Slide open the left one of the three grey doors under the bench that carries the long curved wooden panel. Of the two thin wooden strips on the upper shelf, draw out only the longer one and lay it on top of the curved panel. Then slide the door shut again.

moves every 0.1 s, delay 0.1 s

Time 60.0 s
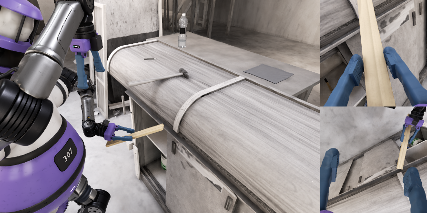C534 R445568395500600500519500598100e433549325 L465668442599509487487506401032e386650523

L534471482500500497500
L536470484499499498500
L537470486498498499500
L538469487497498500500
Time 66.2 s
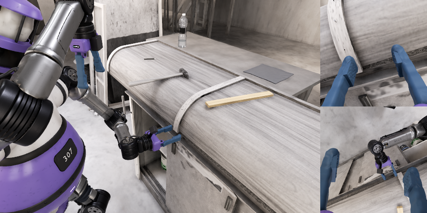C534 R445568395500600500519500598100e433549325 L512654427587504550550502413056e433669473

L486547515500498499500
L488546517500497498500
L490545518
L493542518500498499500
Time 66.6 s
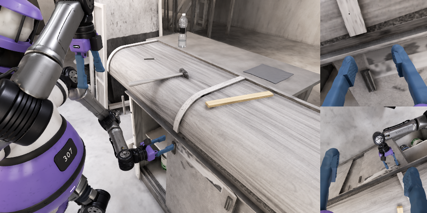C534 R445568395500600500519500598100e433549325 L506675434585502553553500415056e424673478

L494537517500497499500
L496529512
L498519508500499500500
L499509505
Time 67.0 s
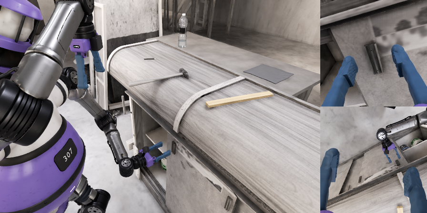C534 R445568395500600500519500598100e433549325 L504690440583500555555500417056e421674479

hold
hold
L500500500
L501501501500500500490
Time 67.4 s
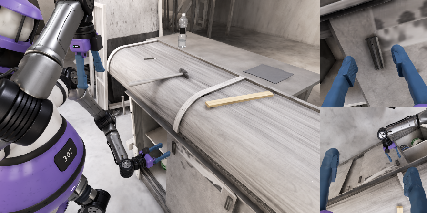C534 R445568395500600500519500598100e433549325 L504691441583500555555500417056e420674479

L508506505
L516511510
L523512514
L524511517
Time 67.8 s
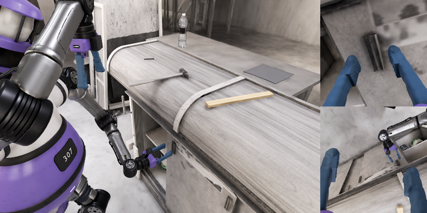C534 R445568395500600500519500598100e433549325 L509695444583500556556500417046e421674479

L513507518
L500502519
L490500525e493494525
L482500533
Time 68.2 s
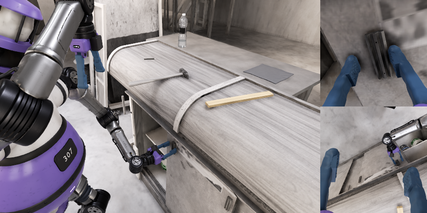C534 R445568395500600500519500598100e433549325 L512697453584500554554500416047e422671485

L474500545
L470501549
L468501550
L468501549
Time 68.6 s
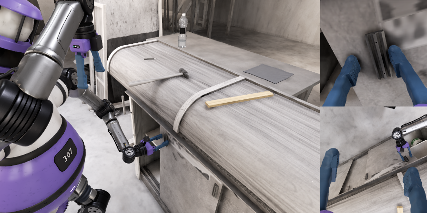C534 R445568395500600500519500598100e433549325 L500697471584500554554500416047e413665503

L468501548
L469501548
L469501548
L469502549
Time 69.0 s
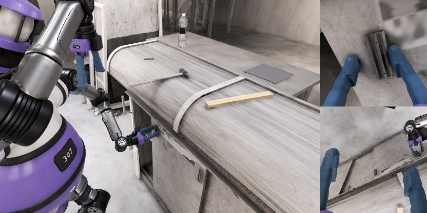C534 R445568395500600500519500598100e433549325 L487697490584500554554499416047e404655518

L469501550
L469500551e492465526
L468500550
L468500549
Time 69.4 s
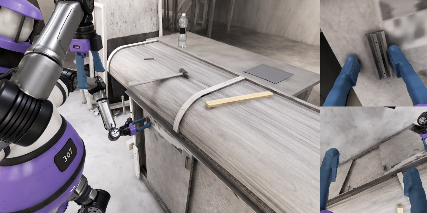C534 R445568395500600500519500598100e433549325 L474697510584500554554499416047e400640529

L468500548
L469501547
L473501540
L479501532
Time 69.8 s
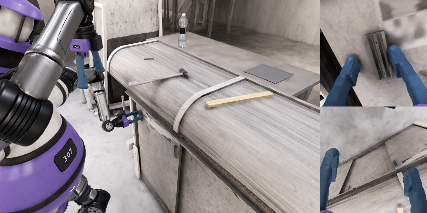C534 R445568395500600500519500598100e433549325 L462697528584500554554500416047e398628535

L484501524
L488501519
L493501512
L496501506
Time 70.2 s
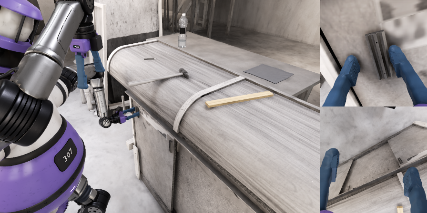C534 R445568395500600500519500598100e433549325 L458697534584500554554499416048e399624536

L496501498
L493501488
L482501477
L475499472
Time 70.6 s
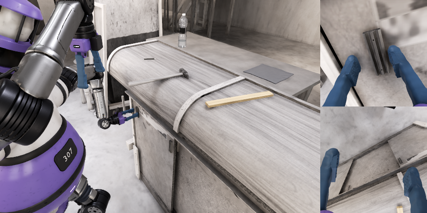C534 R445568395500600500519500598100e433549325 L454697529583500555555500417046e397627535

L472499472
L472499474
L479499480
L487500486
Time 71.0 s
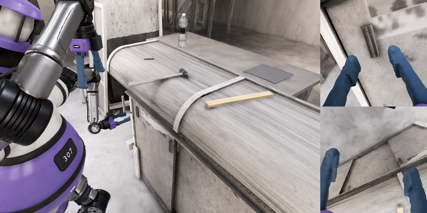C534 R445568395500600500519500598100e433549325 L443697518583501555555500417046e392631534

L494501493
L498501498
hold
hold
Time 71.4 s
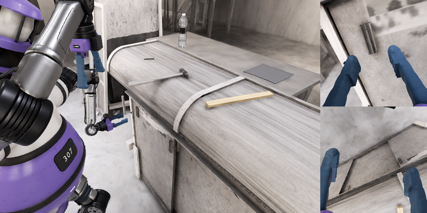C534 R445568395500600500519500598100e433549325 L441697516583500555555500417046e391633533

hold
hold
hold
hold
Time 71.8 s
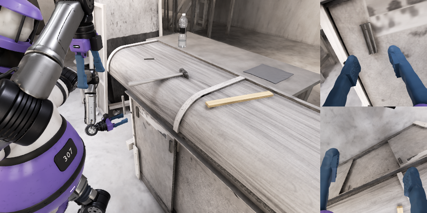C534 R445568395500600500519500598100e433549325 L441697516583500555555500417046e391633533

hold
hold
hold
hold
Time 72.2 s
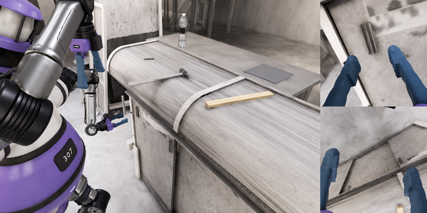C534 R445568395500600500519500598100e433549325 L441697516583500555555500417046e391633533

done
